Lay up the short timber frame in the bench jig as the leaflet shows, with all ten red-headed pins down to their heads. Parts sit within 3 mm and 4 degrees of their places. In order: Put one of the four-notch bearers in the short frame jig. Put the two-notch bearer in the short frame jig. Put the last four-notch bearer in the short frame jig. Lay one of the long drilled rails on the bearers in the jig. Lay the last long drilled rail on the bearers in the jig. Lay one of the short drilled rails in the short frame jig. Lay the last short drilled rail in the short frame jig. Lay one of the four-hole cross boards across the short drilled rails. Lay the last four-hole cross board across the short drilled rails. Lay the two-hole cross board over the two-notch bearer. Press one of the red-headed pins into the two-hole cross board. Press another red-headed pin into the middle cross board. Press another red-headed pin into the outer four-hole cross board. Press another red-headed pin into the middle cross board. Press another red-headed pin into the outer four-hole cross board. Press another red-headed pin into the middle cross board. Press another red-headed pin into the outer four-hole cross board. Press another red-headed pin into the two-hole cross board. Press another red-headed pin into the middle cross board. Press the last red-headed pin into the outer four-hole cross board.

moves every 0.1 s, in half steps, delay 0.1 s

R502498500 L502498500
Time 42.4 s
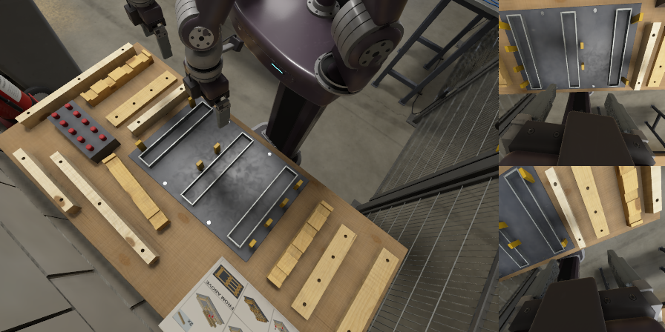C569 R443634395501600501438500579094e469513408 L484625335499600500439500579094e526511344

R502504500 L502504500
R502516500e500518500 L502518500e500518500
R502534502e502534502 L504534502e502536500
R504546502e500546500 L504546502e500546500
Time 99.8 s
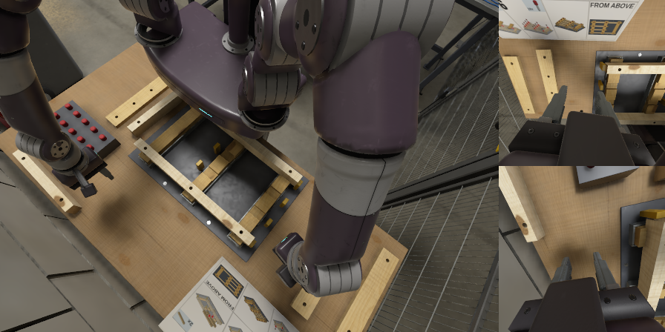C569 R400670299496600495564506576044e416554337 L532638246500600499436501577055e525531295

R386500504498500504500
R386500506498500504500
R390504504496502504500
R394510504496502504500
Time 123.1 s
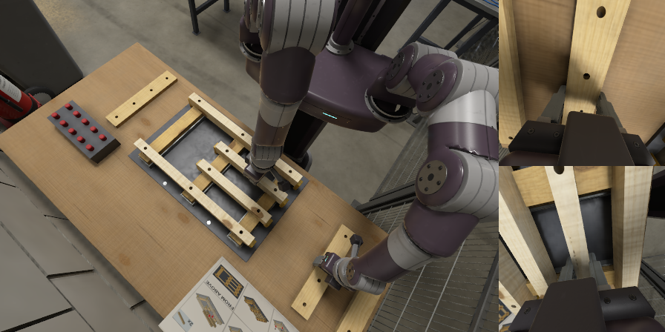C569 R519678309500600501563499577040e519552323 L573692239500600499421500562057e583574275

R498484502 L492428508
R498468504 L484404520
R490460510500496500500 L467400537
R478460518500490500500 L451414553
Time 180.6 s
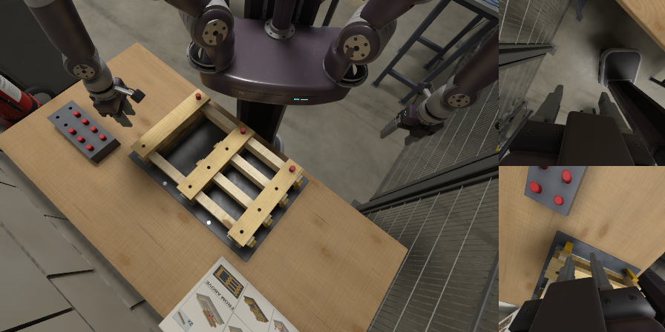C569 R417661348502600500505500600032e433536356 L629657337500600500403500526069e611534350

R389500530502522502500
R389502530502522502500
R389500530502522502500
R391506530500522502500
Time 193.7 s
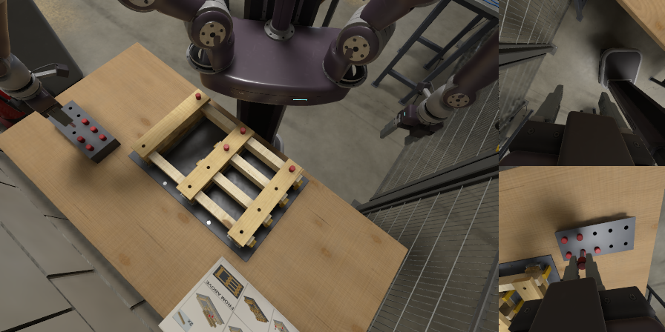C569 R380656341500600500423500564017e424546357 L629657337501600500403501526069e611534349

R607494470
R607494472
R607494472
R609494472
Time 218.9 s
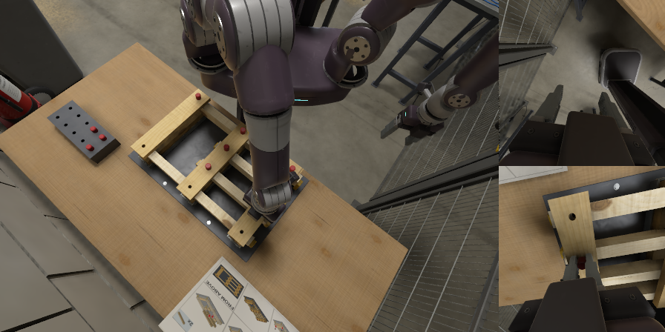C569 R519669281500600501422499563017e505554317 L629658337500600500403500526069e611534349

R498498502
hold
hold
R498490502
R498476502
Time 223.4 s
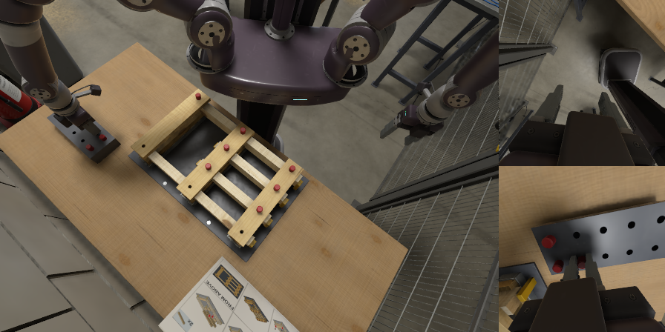C569 R383682347501600500422500563017e415563357 L629657337501600500403501526069e611534349

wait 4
R504500500
hold
hold
hold
R502482500
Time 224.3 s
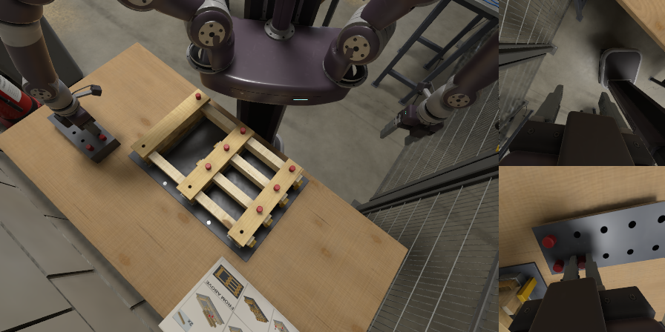C569 R383682347501600500422500563017e415563357 L629657337501600500403501526069e611534349

R502460500
R504428500
R510404498
R530396489
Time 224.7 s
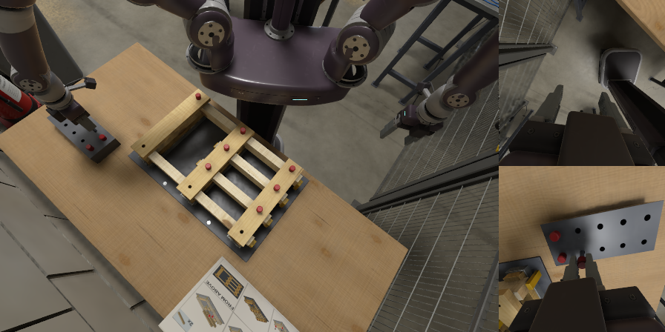C569 R383669347500600500422500563017e421553359 L629657337501600500403501526069e611534349

R552404481
R577430470
R595454464
R605472460
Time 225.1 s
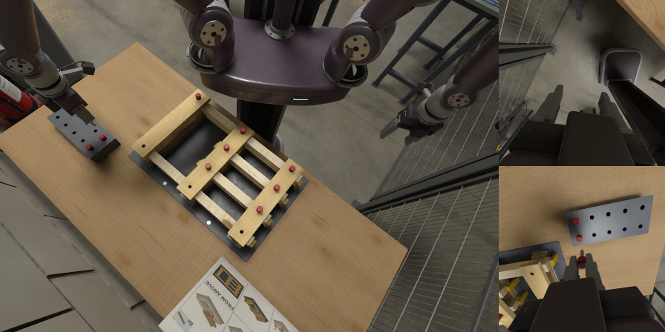C569 R395654342499600500422499563017e431541358 L629657337501600500403501526069e611534349

R607482458
R607486460
R601488462
R587494466
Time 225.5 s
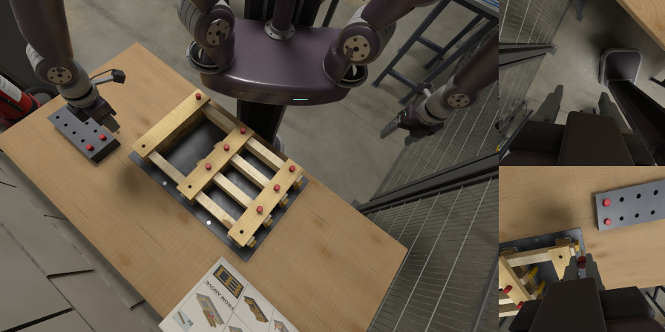C569 R419650333499600501422499563017e448532353 L629657337501600500403501526069e611534349

R571500472
R546506483
R526510491
hold
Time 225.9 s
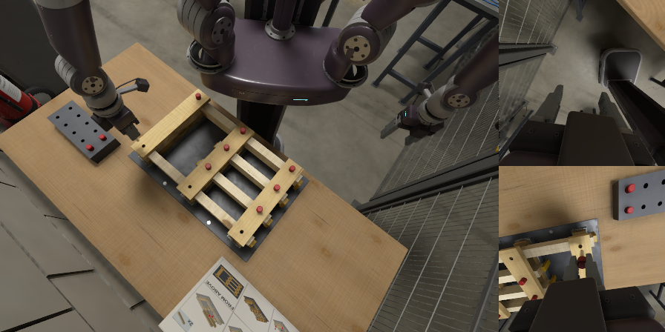C569 R430651329500600501422500563017e453531350 L629657337501600500403501526069e611534349

hold
R500498500
hold
hold
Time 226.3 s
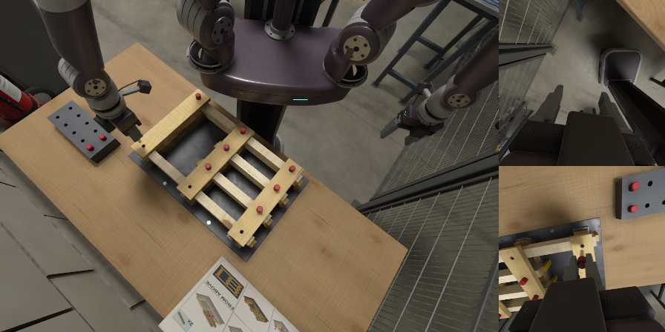C569 R430651328500600501422500563017e453532350 L629657337501600500403501526069e611534349

hold
R498516502
R498532502
R498534500
R500530500
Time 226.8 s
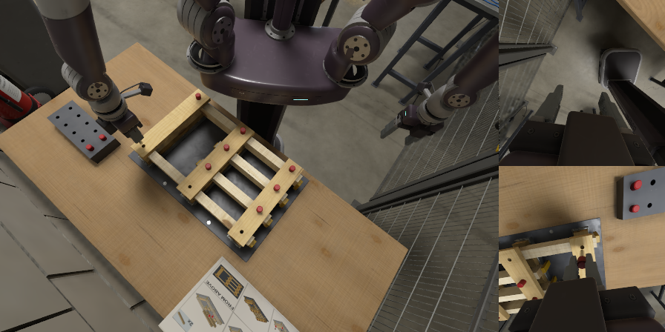C569 R430656329501600501422500563017e450535347 L629657337500600500403501526069e611534349

R500530500
R500532502
R500532502
R500532502
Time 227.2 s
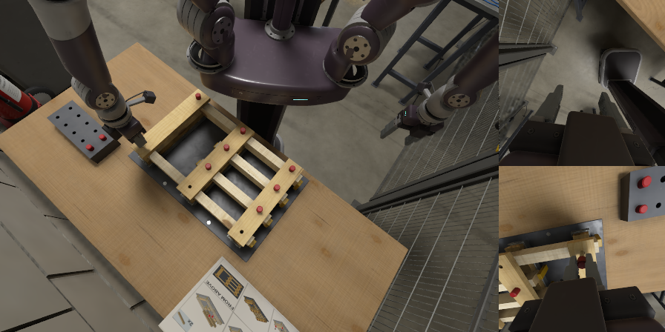C569 R430662328501600501422500563017e447538344 L629657337500600500403501526069e611534349

R500528502
R500520502
R500508500
hold
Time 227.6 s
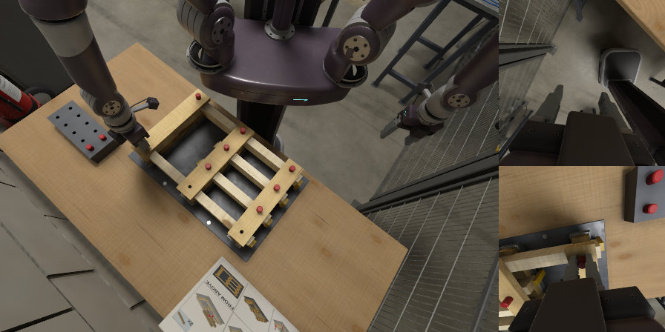C569 R430668329501600501422500563017e444543342 L629657337501600500403501526069e611534349

hold
hold
R500500502500500500515
hold
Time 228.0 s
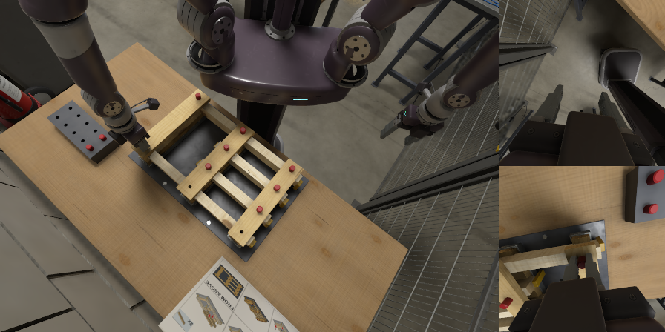C569 R430668328500600501422500563017e444543341 L629657337501600500403501526069e611534349

R500498502
hold
R500490500
R500478500
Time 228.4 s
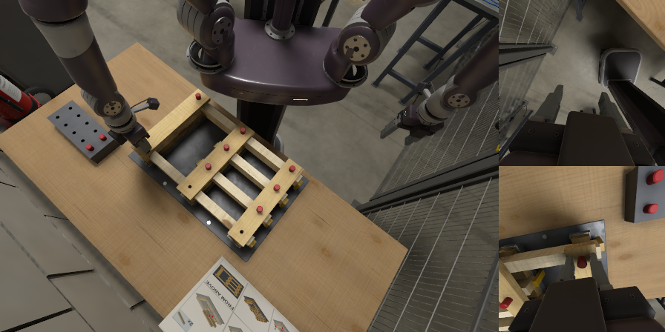C569 R430668329500600501422500563032e444543341 L629657337501600500403501526069e611534349

R490468502
R472466503
R444474503
R412486504
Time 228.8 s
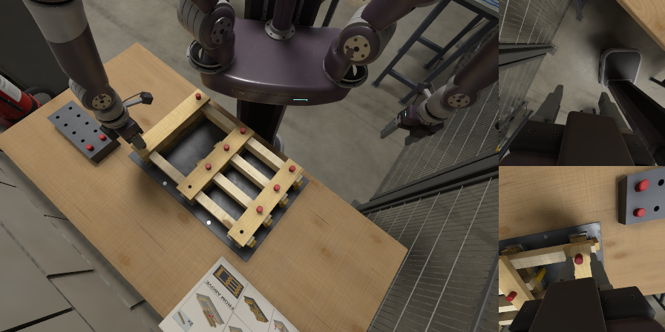C569 R426662329500600500422500563032e445539345 L629657337500600500403501526069e611534349

R392496506
R386500506
R386508506
R388516506
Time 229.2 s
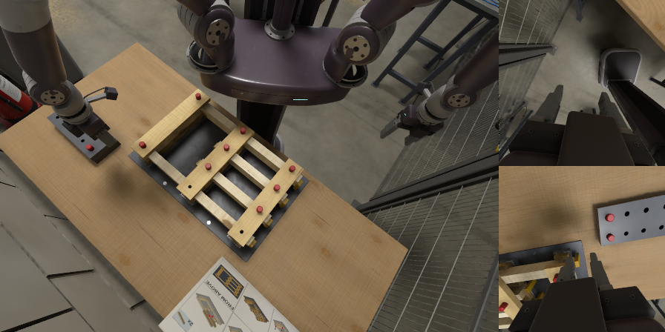C569 R404661329501600500422501563032e436543348 L629657337500600500403501526069e611534349

R400536506
R420560506
R448574505
R474572503
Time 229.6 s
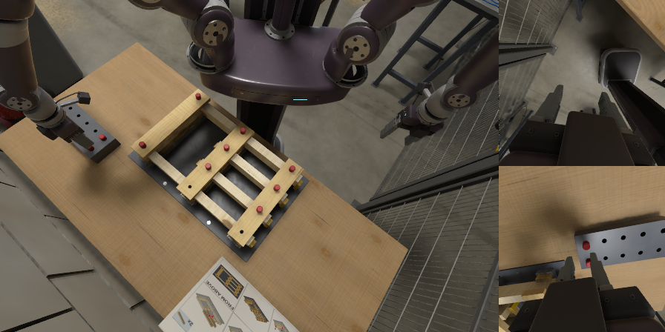C569 R385673330502600501422501563032e421559348 L629657337500600500403501526069e611534349

R492558500
R500540500
R502520500
R502508502
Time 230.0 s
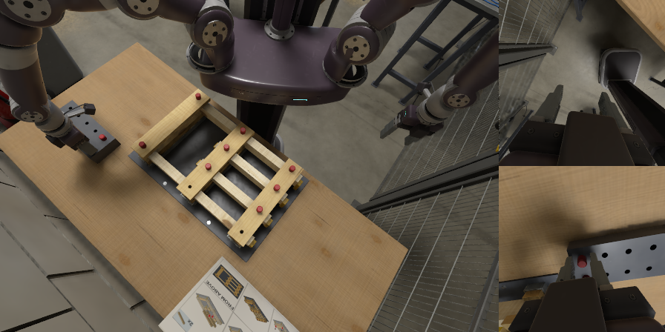C569 R383682330501600501422500563032e418566347 L629657337501600500403501526069e611534349

hold
hold
R502498500500500500469
hold
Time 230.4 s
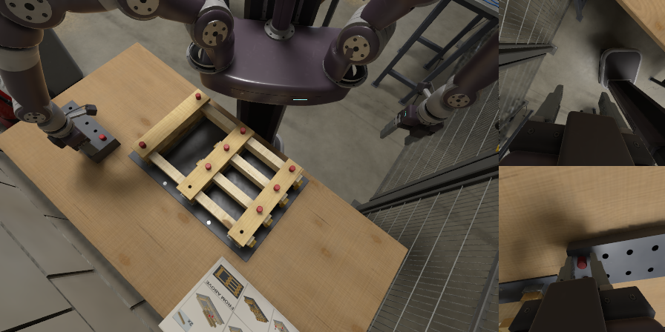C569 R383682331501600500422500563032e418566347 L629657337501600500403501526069e611534349

hold
hold
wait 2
R500484502
R502464502
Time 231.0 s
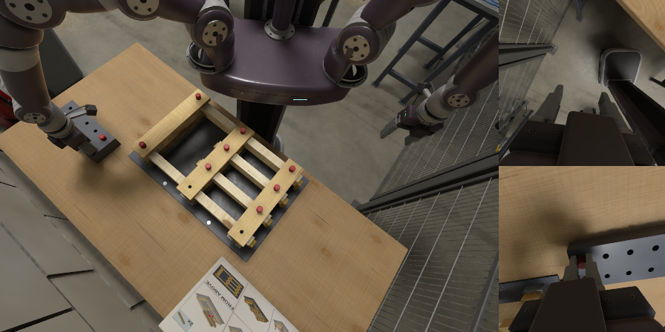C569 R383682330501600501422500563017e418566347 L629657337501600500403501526069e611534349

R502434500
R506410498
R524402493
R544408485
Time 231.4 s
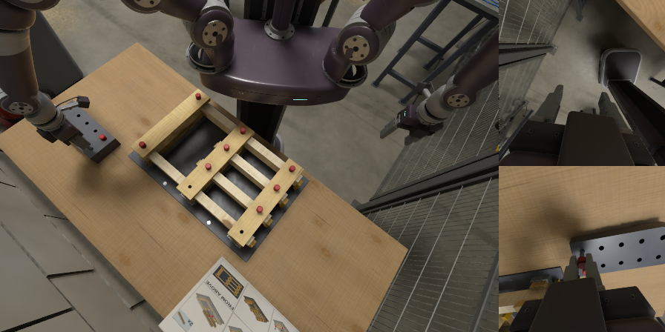C569 R384670330500600500422500563017e422557349 L629657337501600500403501526069e611534349

R569430474
R587452466
R599474462
R601486462
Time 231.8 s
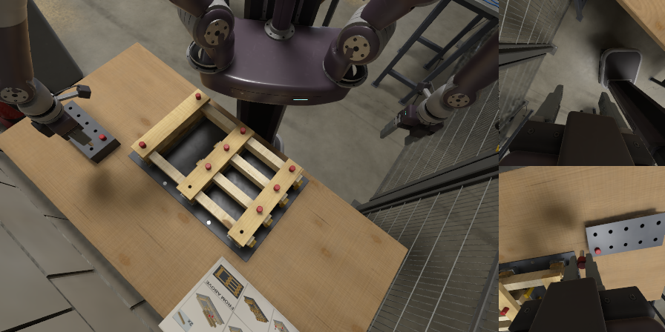C569 R399654324499600501422499563017e437541347 L629657337501600500403501526069e611534349

R603492462
R603490462
R603490462
R603492460
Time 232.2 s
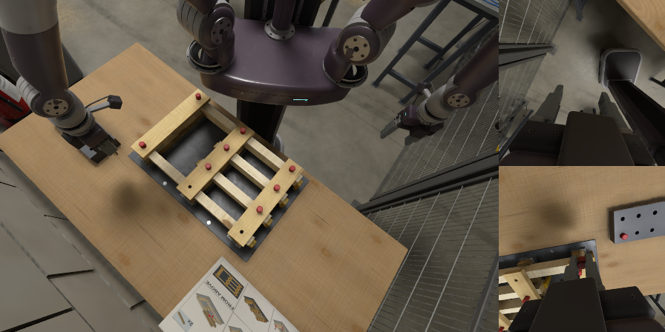C569 R420652316499600501422499563017e449537343 L629657337501600500403501526069e611534349

R603492460
R603492462
R603492462
R601492462
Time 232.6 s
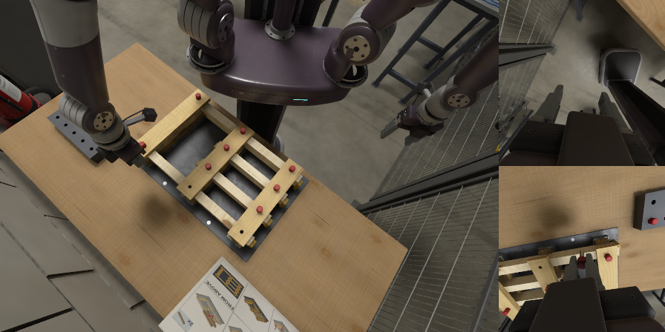C569 R441651308499600501422498563017e462534339 L629657337501600500403501526069e611534349

R599492462
R593496464
R579500470
R562504477
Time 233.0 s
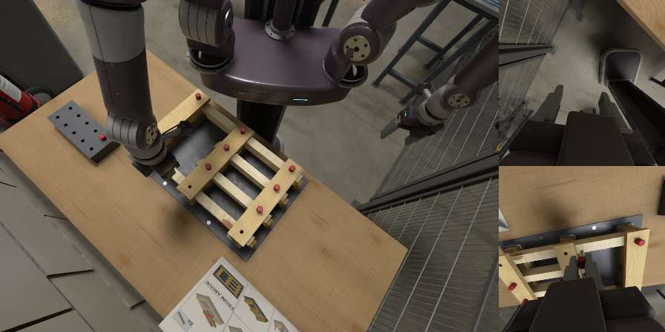C569 R459650301499600501422498563017e470534336 L629657337501600500403501526069e611534349

R540508485
R520510494
R508506498
R502502500
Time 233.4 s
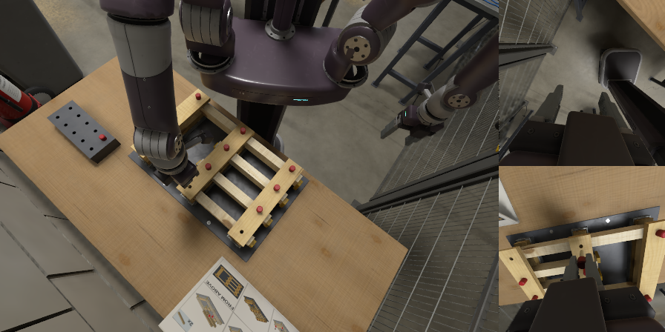C569 R468651297500600501422499563017e474535333 L629658337500600500403501526069e611534349

hold
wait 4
R496498502
hold
hold
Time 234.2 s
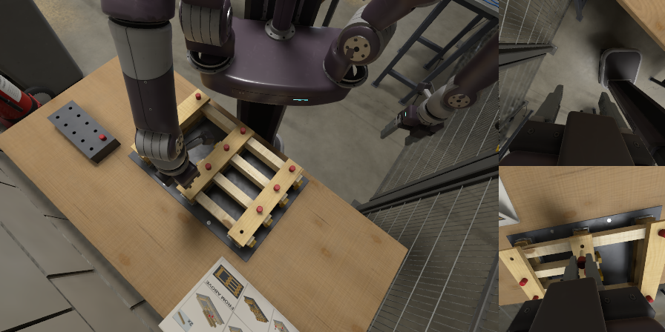C569 R468652297500600501422499563017e474535333 L629658337500600500403501526069e611534349

hold
R500516504e498506482 Le498500500
R500532504
R498534502
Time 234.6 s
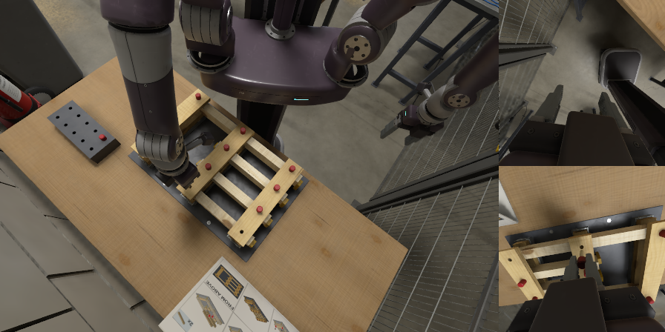C569 R468655297500600501422499563017e474537330 L629657337500600500403500526069e611534349

R498530502
R498528502
R500530502
R500534502
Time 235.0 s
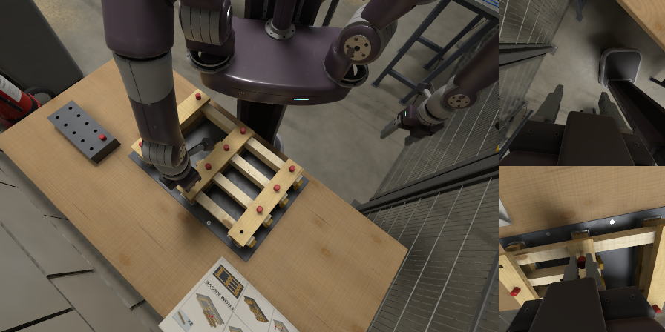C569 R468661297500600501422499563017e473540327 L629658337500600500403501526069e611534349

R500532502
R498526502
R498518502
R498510502
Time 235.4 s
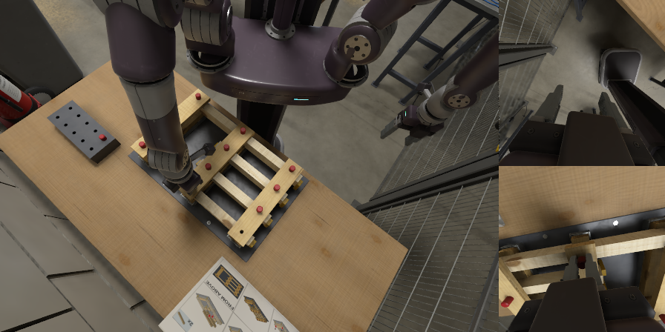C569 R468668297500600501422499563017e473545323 L629658337500600500403501526069e611534349

hold
hold
hold
R500500502500500500515
hold
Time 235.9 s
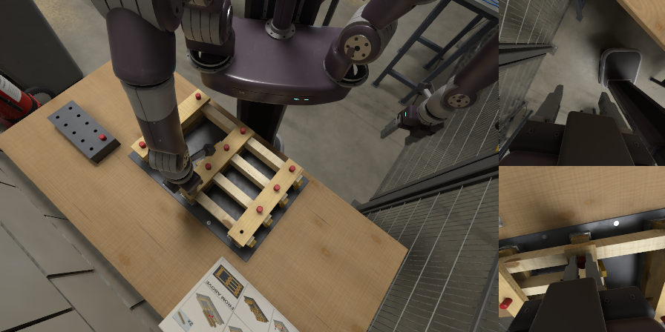C569 R468668297500600501422499563021e472546322 L629658337500600500403501526069e611534349

hold
R498498502
R498490502
R498478502
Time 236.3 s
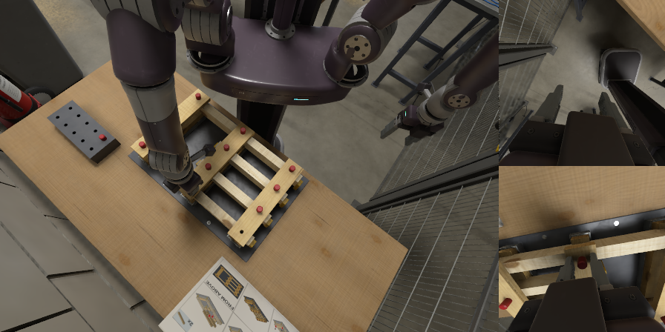C569 R468668297500600501422499563032e472545322 L629658337500600500403501526069e611534349

R492468506
R480466514
R457470525
R431482542
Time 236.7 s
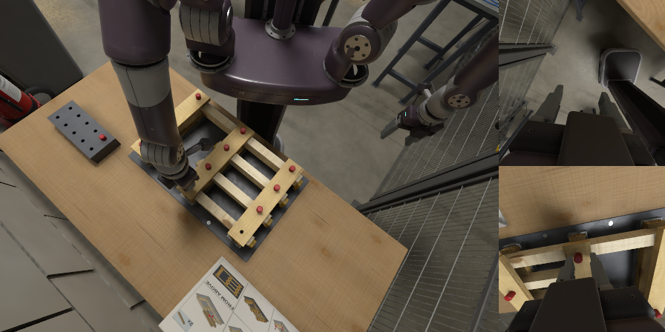C569 R464661300500600501422500563032e470540327 L629658337500600500403500526069e611534349

R411492550
R405498554
R403500556
R403502556
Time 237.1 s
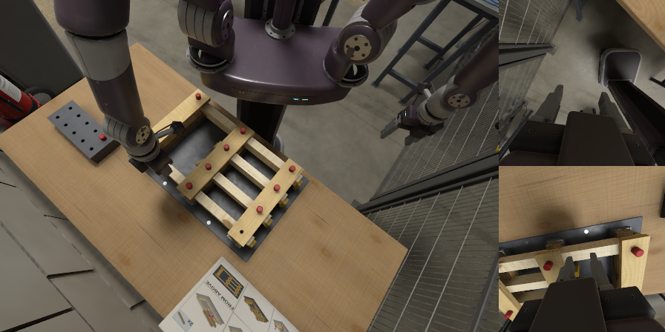C569 R445661310501600500422501563032e458539334 L629657337500600500403500526069e611534349

R403502556
R403502556
R403502556
R405502556
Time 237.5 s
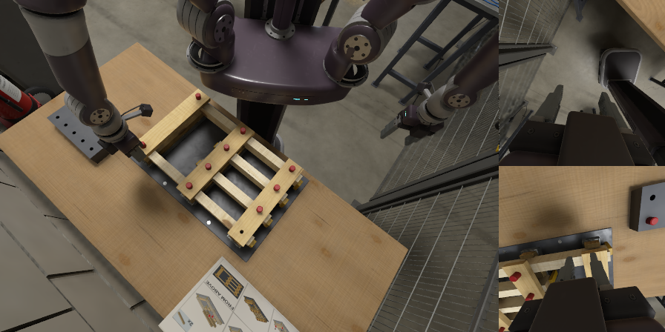C569 R428661320501600500422501563032e448540340 L629657337500600500403500526069e611534349

R403500556
R403500556
R405508554
R407520554
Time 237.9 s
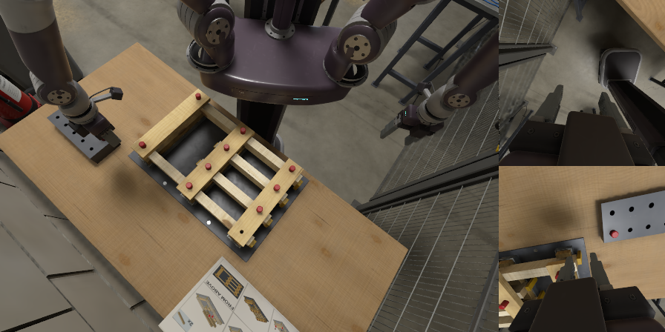C569 R408661331502600500422501563032e437542348 L629657337500600500403500526069e611534349

R417538548
R437562537
R460574523
R482570510
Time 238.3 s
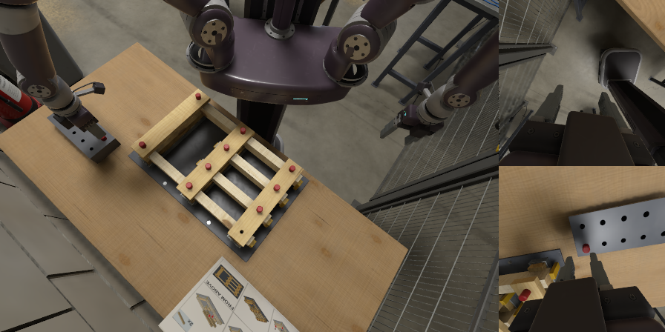C569 R393671340502600500422501563032e425551353 L629657337500600500403501526069e611534349

R494554504
R500534502
R502518500
hold
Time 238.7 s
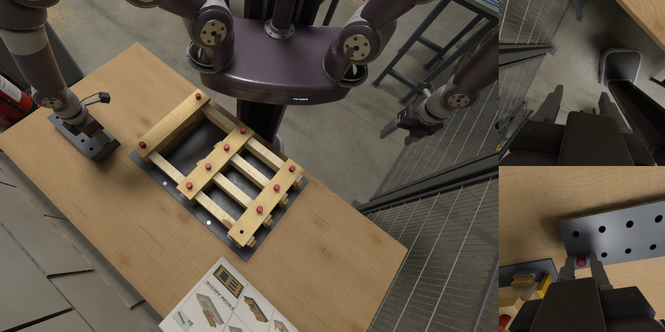C569 R391681340501600501422501563032e419561352 L629657337501600500403501526069e611534349

hold
R500498502
R500500502500500500469
hold
hold
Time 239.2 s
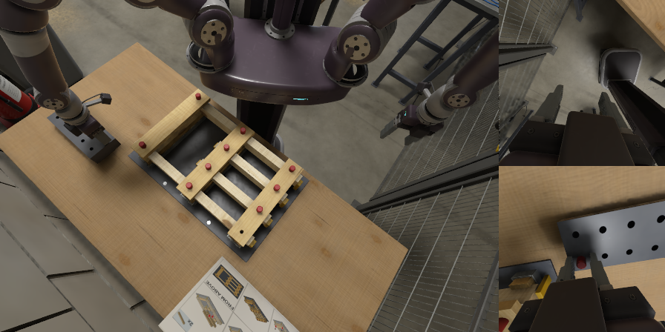C569 R391682340501600501422500563032e419562352 L629657337501600500403501526069e611534349

hold
hold
hold
hold
hold
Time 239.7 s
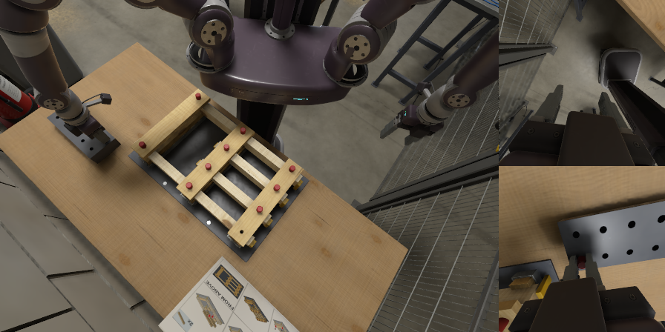C569 R391682340501600501422500563017e419562352 L629657337501600500403501526069e611534349

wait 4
R502498500
hold
hold
hold
R502482502
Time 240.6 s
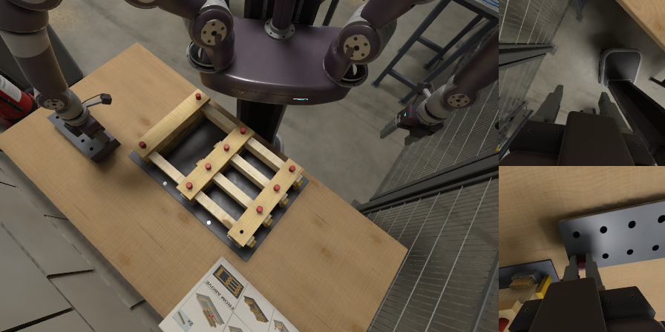C569 R391682340501600501422500563017e419562352 L629657337501600500403501526069e611534349

R502462502
R502432500
R504408498
R516396492
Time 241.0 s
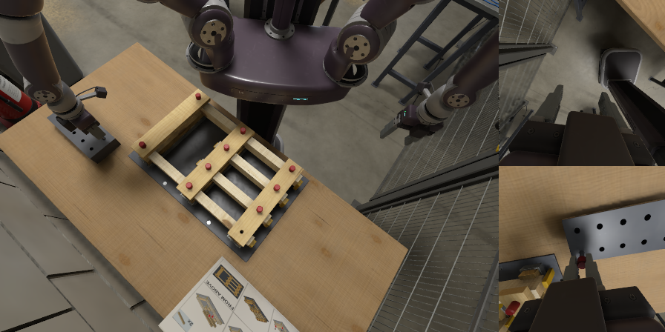C569 R392672340500600500422500563017e422556353 L629657337501600500403501526069e611534349

R532400483
R553418467
R573440452
R587468444
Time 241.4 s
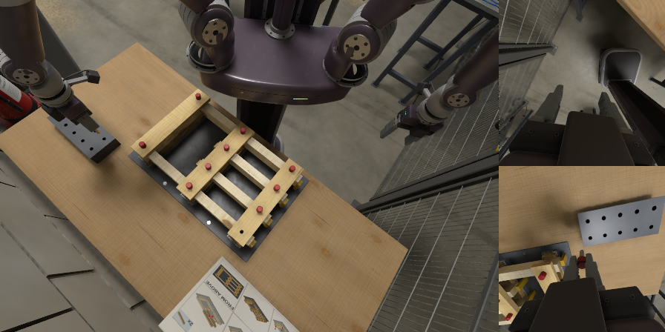C569 R399653335500600501422499563017e434541354 L629657337501600500403501526069e611534349

R593486442
R595496440
R595498440
R595498440
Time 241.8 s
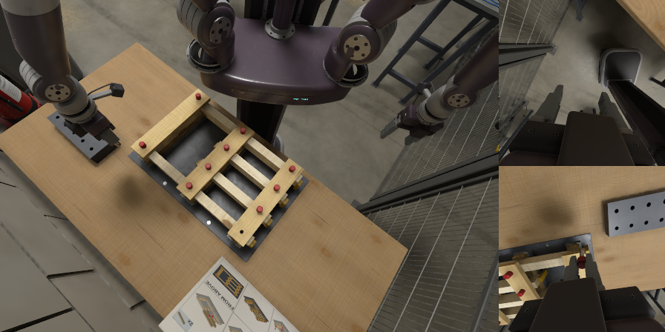C569 R418651323500600501422499563017e446535349 L629657337501600500403501526069e611534349

R595498440
R595498440
R595498440
R597498440
